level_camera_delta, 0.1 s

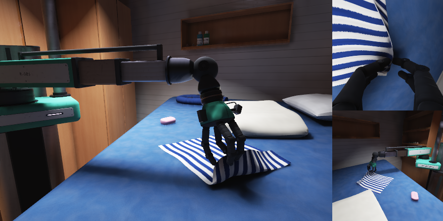R 151 234 483, 17 91 -37, 39 -41 -83, 1, tips 18 0 142, 18 17 143, -18 33 147, -18 -33 147. Camera 298, -1 21 98, 100 2 0

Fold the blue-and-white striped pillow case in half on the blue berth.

R501503497504500502499t500507496i500494498m500500500r500500500
